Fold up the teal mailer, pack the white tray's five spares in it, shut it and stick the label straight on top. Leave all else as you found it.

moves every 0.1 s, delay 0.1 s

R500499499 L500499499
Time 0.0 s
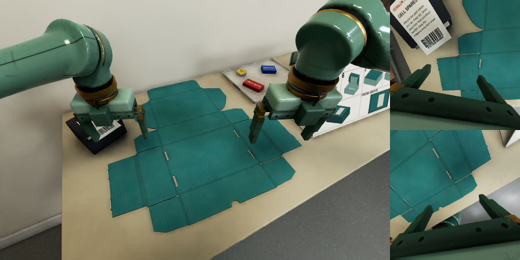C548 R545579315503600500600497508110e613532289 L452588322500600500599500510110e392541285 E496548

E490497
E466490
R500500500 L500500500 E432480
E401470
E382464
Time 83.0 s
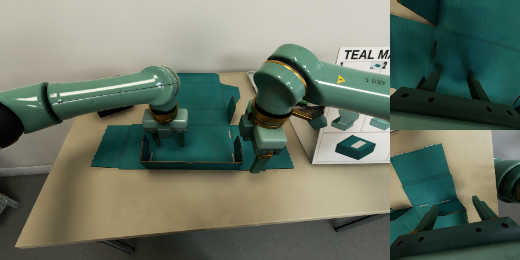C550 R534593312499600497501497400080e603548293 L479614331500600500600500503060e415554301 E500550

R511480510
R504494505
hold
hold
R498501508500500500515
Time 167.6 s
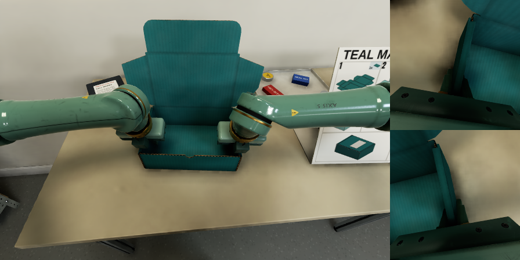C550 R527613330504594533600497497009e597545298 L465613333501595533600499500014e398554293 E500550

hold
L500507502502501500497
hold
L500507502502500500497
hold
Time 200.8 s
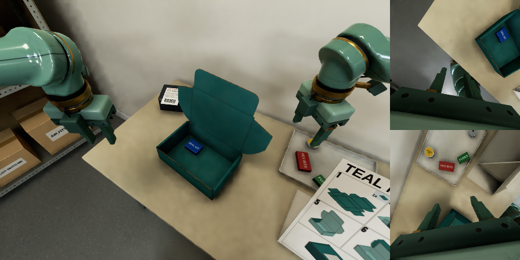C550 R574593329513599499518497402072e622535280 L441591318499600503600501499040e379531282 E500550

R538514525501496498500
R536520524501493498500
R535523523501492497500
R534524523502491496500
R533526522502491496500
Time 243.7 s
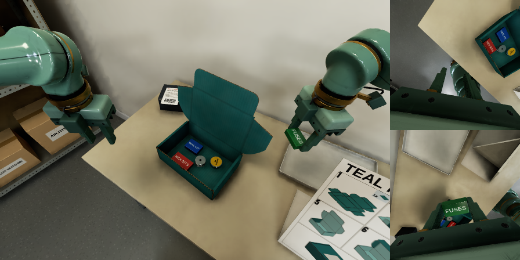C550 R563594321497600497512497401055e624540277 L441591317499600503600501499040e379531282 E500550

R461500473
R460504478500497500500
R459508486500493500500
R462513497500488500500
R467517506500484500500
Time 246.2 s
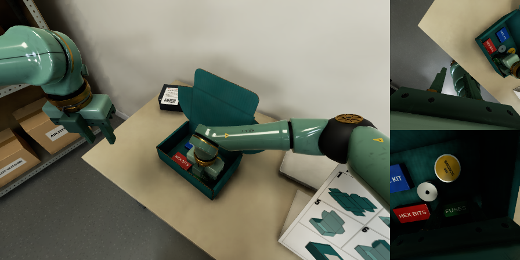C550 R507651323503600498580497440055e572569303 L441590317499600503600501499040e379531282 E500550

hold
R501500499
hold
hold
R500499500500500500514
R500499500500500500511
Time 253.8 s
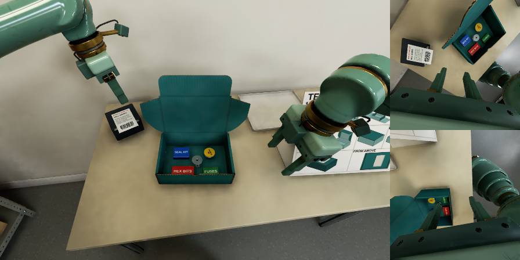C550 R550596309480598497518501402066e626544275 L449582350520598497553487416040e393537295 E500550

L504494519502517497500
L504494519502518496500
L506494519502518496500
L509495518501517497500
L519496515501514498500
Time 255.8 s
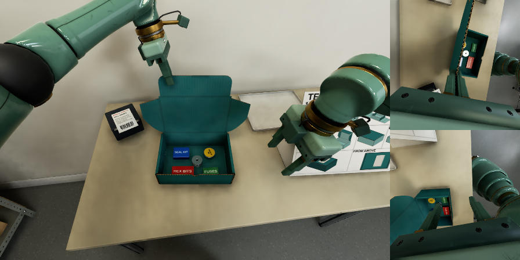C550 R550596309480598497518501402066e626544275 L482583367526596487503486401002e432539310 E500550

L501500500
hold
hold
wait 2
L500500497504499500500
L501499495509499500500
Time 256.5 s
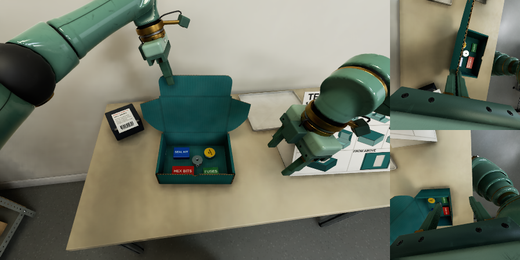C550 R550596309480598497518501402066e626544275 L482583367526596488503486401002e433539310 E500550

L500499492513500500500
L500499490515500500500
L500500489516500500500
L500500489517500500500
L500500490518500500500
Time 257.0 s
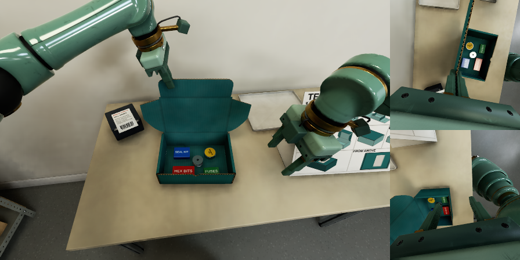C550 R550596309480598497518501402066e626544275 L482582363526596511504511401002e416543307 E500550

L500501491519500500500
L500502493519500500500
L499502495519501500500
L499502496518501500500
L500503496519500500500
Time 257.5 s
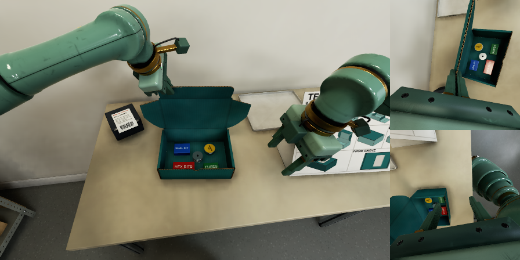C550 R550596309480598497518501402066e625544275 L482582358526585545503546411002e403550300 E500550

L501503496519500500500
L501503496519500500500
L501504496518500500500
L500504497518500500500
L500504498519500500500e495517491
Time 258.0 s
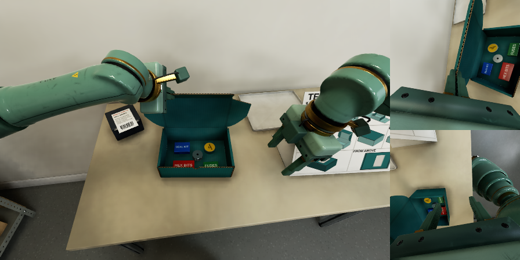C550 R550596309480598497518501402066e626544275 L482584356526566571503573432002e399559295 E500550

L500504498519500500500
L500505498519500500500
L500506498519499500500
L500507499519499500500
L500507500519500500500
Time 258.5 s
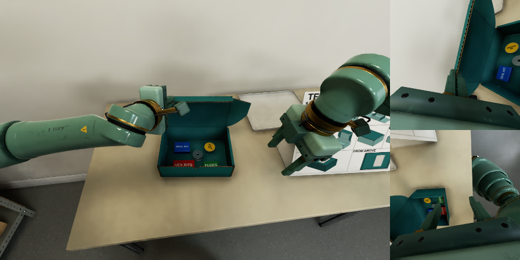C550 R550596309480598497518501402066e626544275 L482586355526541588503590457002e397568291 E500550

L500507500518500501500
L500506500518499501500
L499507500518499500500e504514494
L499507500518499500500
L500507501517500500500
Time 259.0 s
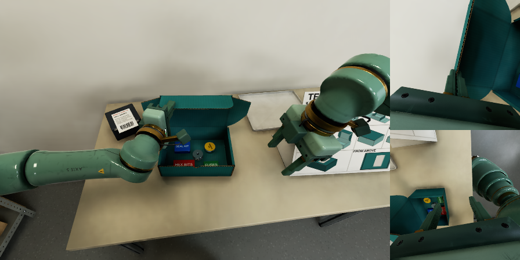C550 R550596309480598497518501402066e626543275 L482590354525509596503599490002e398577286 E500550

L500507501516500500500
L499506501515500501500
L499505501513499501500
L499504502510499500500
L499503501507500500500
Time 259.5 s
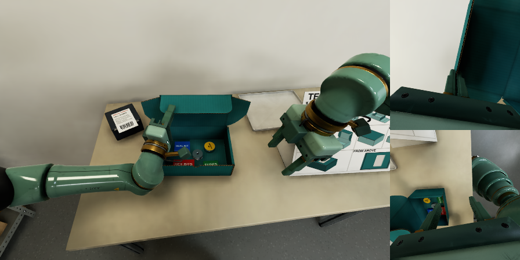C550 R550596309480598497518501402066e626543275 L482593354526480595502598520002e402584283 E500550

hold
hold
hold
R500500500500500500474 L499500500500499500538
hold
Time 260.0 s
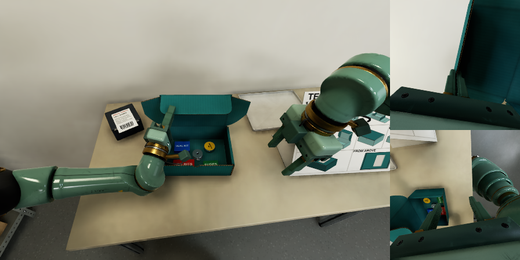C550 R550596309480598497518501402066e625543275 L482593354526474593502597526002e403585283 E500550

hold
hold
R500499501 L500499500498500500500
R499498505500501501500 L500497500495500500500
R499498511499501502500 L499495500491500500500
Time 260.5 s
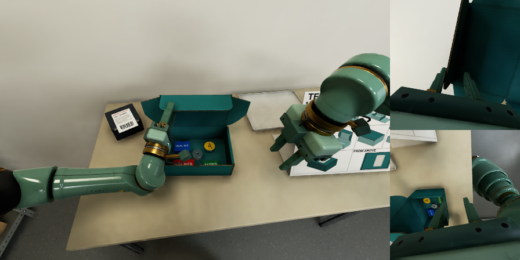C550 R550596309480598497518501402040e626543275 L482593354525475594502597525040e403585283 E500550

R499497516498501503500 L499493499486500500500e491487503
R498497518498502503500 L498492499483500500500
R499498518499502503500 L497492500483500500500
R499498518499502503500 L494492500483501500500
R498497519499502503500 L492491500483501499500
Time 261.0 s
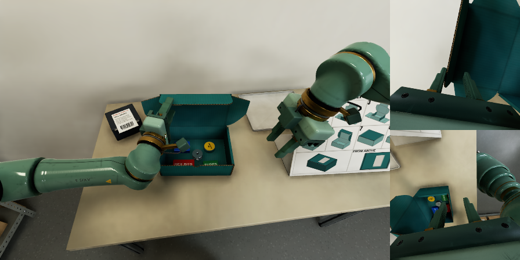C550 R549595319474596494515498401040e623544278 L481590355525503597502600496040e397577285 E500550

R497497518499502503500 L488490500483501499500
R498497518499502503500 L485490499483502499500e482473503
R499497518499502503500 L484490499483502499500
R499497519499502503500 L483490499482501500500
R499497519499502503500 L483489499482501500500
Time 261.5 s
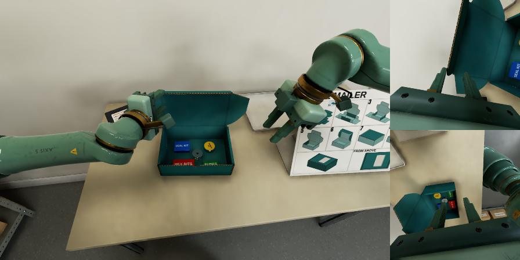C550 R549593328469595493512496401040e620544282 L475585355528530591503594467040e389566285 E500550

R499498518499502503500 L484489500483502499500
R499498518499502503500 L485491503483502499500
R499497519498502503500 L485493505482502499500
R499497519499502503500 L487496507482502498500
R499497519499502503500 L488498510482501498500
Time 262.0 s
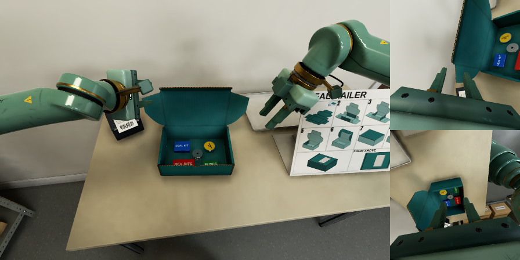C550 R548592339463593491509493401040e616545287 L466581357531558576503579439040e383551284 E500550

R499498519499502503500 L488499511483501498500
R499498519499502503500 L488499511483501497500
R499497519499502503500 L488499511482501497500
R499497519499502503500 L489498511483502498500e509486509
R499498519499502502500 L490498511483502498500
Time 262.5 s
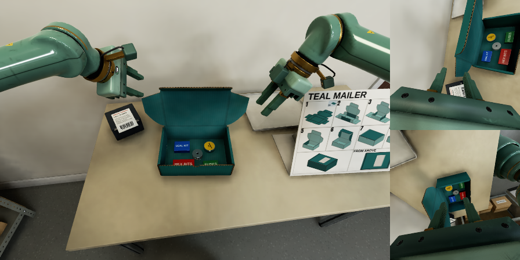C550 R547591351457590490505491401040e609545293 L459581364536579549504552414040e385542288 E500550

R499499519499502502500 L490499510483501498500
R498500519499501502500 L492502509483501498500
R498501519499501502500 L494505509483501497500
R497502518 L497510507483501497500
R496503518 L500516505483501497500
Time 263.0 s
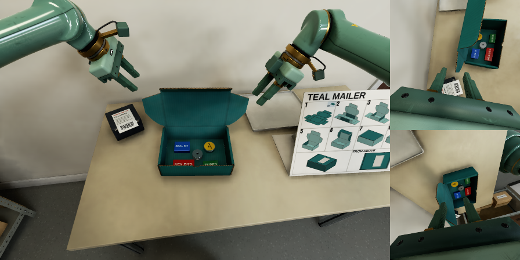C550 R547592361453588488503488401040e601545298 L454583369541588524504524403040e392540294 E500550

R497504517 L502519504484500497500
R497505515 L502520503485500497500
R498504512 L502517502488500498500
R499503508 L502512502492500498500
R499501505 L501507501495499499500
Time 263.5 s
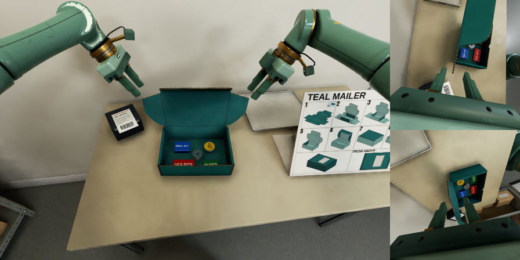C550 R545594369453588488503488401040e591545303 L455593371546589497503495400040e406544303 E500550

L501503500
hold
hold
hold
hold
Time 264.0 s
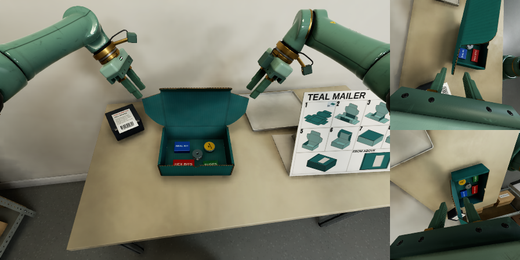C550 R545594371453588489503489401040e589544305 L456595372547588493504491400040e410545304 E500550

R499503500500500501500 L500502498499501499500
R498507501500501502500 L501506497499501498500
R496511501499501503500 L504511498499500497500
R494512501499500504500 L506513499499499497500
R493513500499500504500 L506513500499499496500
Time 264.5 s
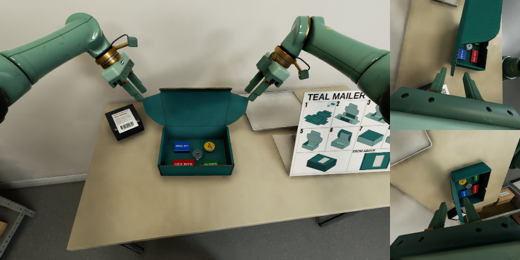C550 R543599371449585488503487401040e587548305 L457600371550586492503489401040e411548304 E500550

R494512500499500503500 L505511500
R496509500499501503500 L505510500499500498500
R496506500 L504507500500500498500
R498503500500500501500
L500500499500500499500
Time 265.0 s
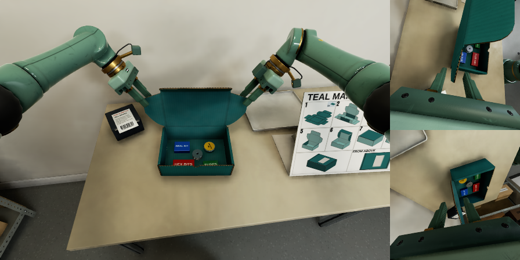C550 R541604372446583487503486401040e584551305 L459604371554584491503488401040e413551304 E500550

hold
L500500499
hold
hold
R500499499500500500460 L500499499500500500460
hold
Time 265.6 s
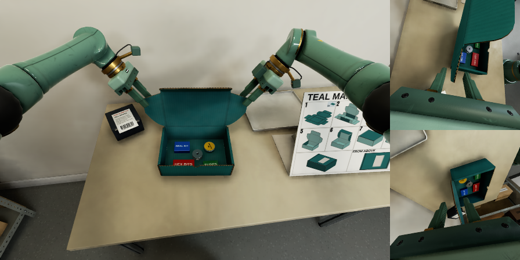C550 R541604372446583487503486401040e584551306 L459605371555583491503488401039e413551304 E500550

hold
hold
hold
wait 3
R500499498 L500498499
hold
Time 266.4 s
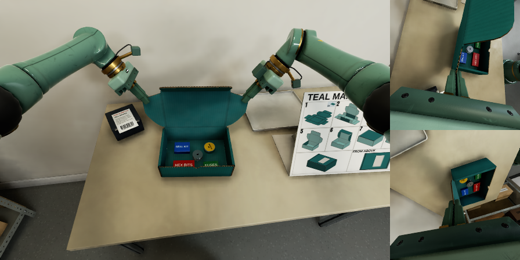C550 R541604372446583487503486401002e584551305 L459605371555583491503488401002e413551304 E500550

hold
hold
R500500498500503499500 L500498498500497501500
R500500496500506499500 L500498497500494501500
R500499494500508499500 L501498495500491501500
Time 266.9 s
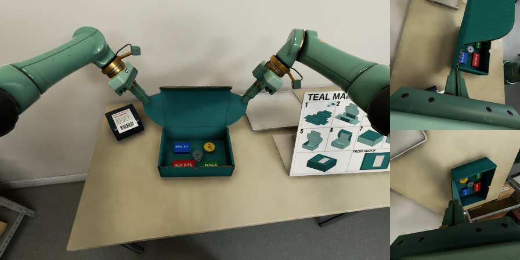C550 R541604371445583490498487401002e588552304 L459604371554584494507488401002e410551303 E500550

R499499494500510498500 L500498494500489501500e478496492
R499499494500512498500 L500499493500488501500
R499499493499513498500 L501498493499487501500
R498499493499514499500 L502498493499486501500
R498498492500515499500 L502498493500485501500
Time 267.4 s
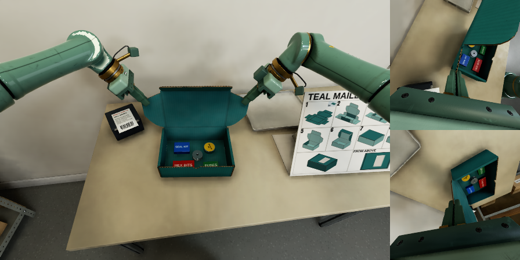C550 R541603368447585501478487403002e597553299 L459604368552585505528488405002e401549299 E500550

R497498492500515499500 L502498493500485501500
R497498493499515499500 L502498493499485501500
R497499493499516499500 L503498493499484502500
R497499493500516498500 L504498493499484502500
R497500493500516498500 L504498493499485502500
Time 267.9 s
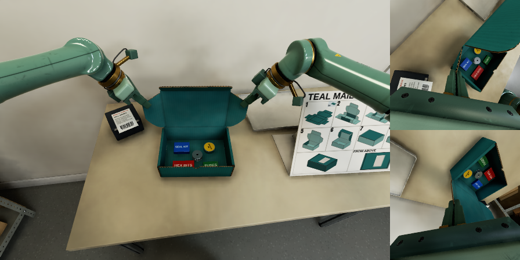C550 R539602365452586516450489414002e605555294 L460603364546587520555490417002e393546294 E500550

R496500493499516498500 L504499494499485502500e497488499
R496500494499515498500 L504499494499484502500
R496500495500515498500 L504498494499484502500
R496500495500516499500 L505498494499485502500
R495499494499516498500 L505499495500484501500
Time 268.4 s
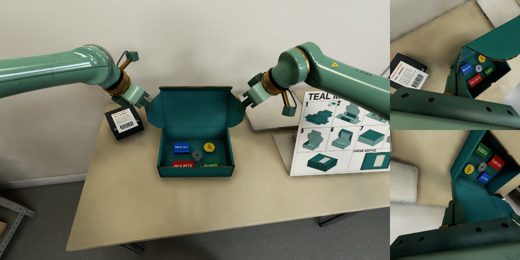C550 R537602361463587531425491435002e608555292 L462602361534588533579493439002e392540294 E500550

R494499495499516498500 L505499495499484501500
R494500496499516498500 L505498495499484502500
R495500496500516498500 L506498496499484502500
R494500496500515498500 L506499497500484501500
R494500497499515498500 L506499497499484501500
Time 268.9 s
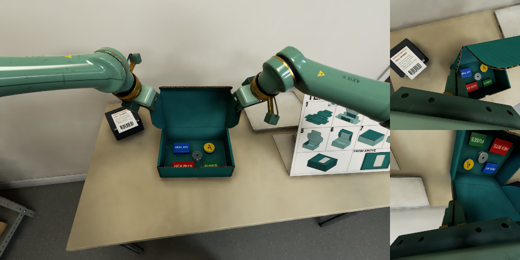C550 R534602359475589539409493458002e605555294 L465602359521589541593495463002e395537296 E500550

R493500498499516498500 L506500497499484501500
R493500497500516498500 L506500497500485501500
R494500497500516498500 L507499498500485502500
R494500498500515499500e485493510 L507499498499484502500
R493500499500515499500e483488511 L507500498499484501500
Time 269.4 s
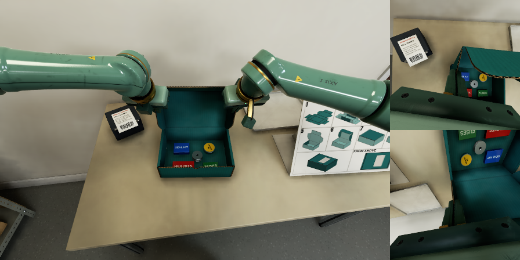C550 R531601358491589544401497487002e598553299 L468602357505589545600499493002e403534301 E500550

R493500499500515498500e482486511 L506500499499485501500
R494500500500514498500e483486510 L506500500499487501500
R496500500500512499500 L506499500500489501500
R497500500500509499500e488491506 L505499500500491501500
R498500500500506499500 L504499499500493500500
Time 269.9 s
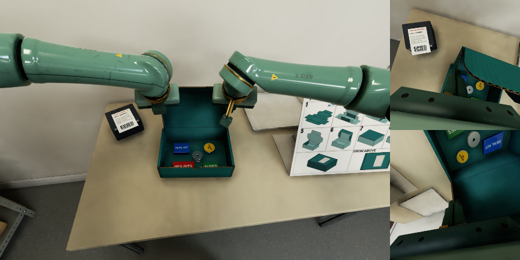C550 R528602358505589545401499512002e590547304 L471602357491589544598501518002e414531305 E500550

R498500500500505500500e493493503 L503499499500496500500
R499500500
R500500500
hold
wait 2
R500500500500500500540 L500498501500499500540
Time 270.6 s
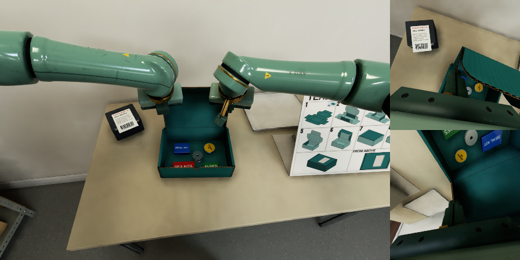C550 R527602358508589545402500518002e587544305 L472603357488589543597502523002e417530306 E500550

R500499499500500500540 L499497501500498500540
R501494496500500500540e502491500 L498492498500499500540
R503488492 L497487493500500500525
R509483489499501501500e511483497 L492483488499499499500
R517480488497503501500 L484481487497497498500
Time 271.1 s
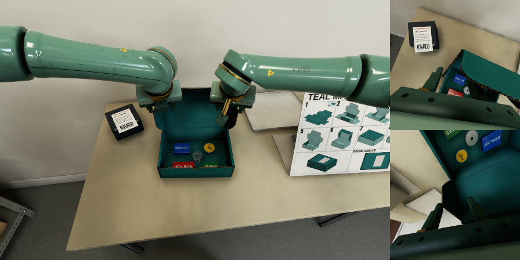C550 R528600356508589544402500518060e588541305 L471599356488589543597502524060e416528306 E500550

R525484491495505502500 L476486489495495497500
R529490495494506503500 L472491493494493497500
R525494501492508505500 L476495499492491495500
R518496505489511506500 L482497504490489494500
R510499508488512506500 L488499507488488494500
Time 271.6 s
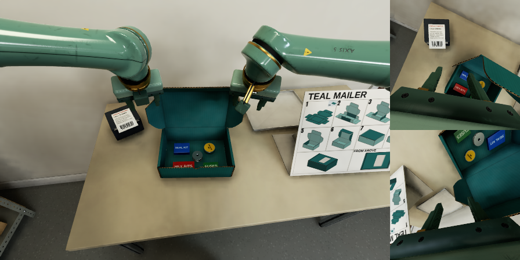C550 R540592353507593535404496528060e598536301 L460592351490594534594498535060e404523301 E500550

R506500510488512506500 L493500509488488493500
R504500510489511507500 L496500509489488493500
R504500509489512507500 L496499509489488493500
R504500509489512506500 L495499509489488493500
R504499509489512506500 L495500509489488493500
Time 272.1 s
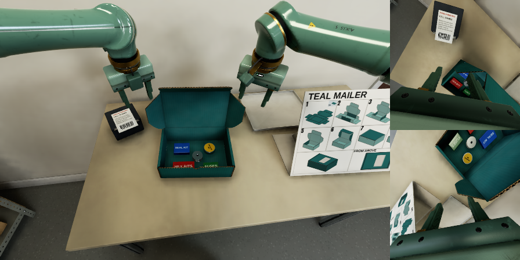C550 R544592358500599512413493550060e595537302 L456592355497599511583496556060e406525302 E500550

R503499510489511507500 L495500509489488493500
R504500510489511507500 L496500509490489494500
R504500509489512506500 L496500509490488494500
R503500509489512506500 L497499509489488493500
R500503510490511506500 L499502509489488493500
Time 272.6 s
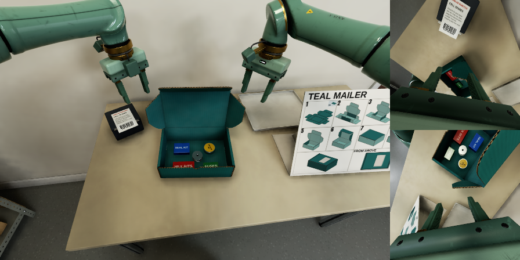C550 R546592364486599490429497570060e583538307 L453592361512599489566501575060e414530306 E500550

R496507509491510505500 L503507509490489494500
R490513505494507503500 L510514506494494497500e523521507
R485517501 L515517503498498499500
R487514500 L513515500
R490509499 L509509500e506510500
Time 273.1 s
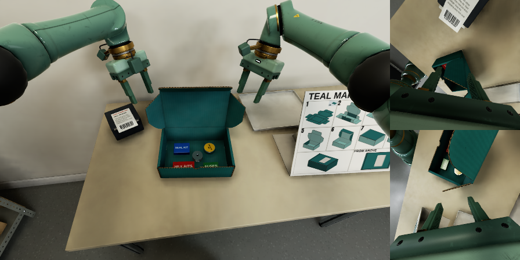C550 R541598366478596481438502579060e571542309 L458598364521595478556506582060e425538309 E500550

R495505499 L505504500
R498501500
hold
hold
R498501500 L501503499501500500500
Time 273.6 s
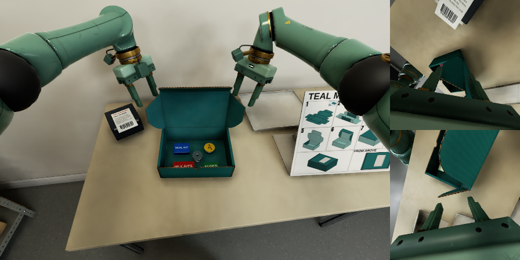C550 R539600367478596481438502579060e570543309 L460600364521595479556506582060e426540309 E500550

R496503501 L503506499
R493506502 L506508501
R491508502499500500500 L510508502
R489507501 L512506501
R488504499 L511504501e515507500
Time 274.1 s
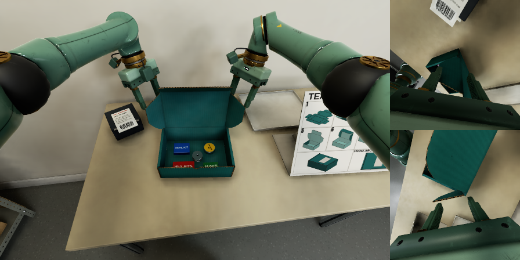C550 R535603368478595480438502579060e561545310 L464604365521595479556506582060e430543309 E500550

R488500498 L512501498
R489498496501500500500 L512499495
R489497494 L511498494
R490496492 L511496493501500500500
R490496491501500501500 L510495491
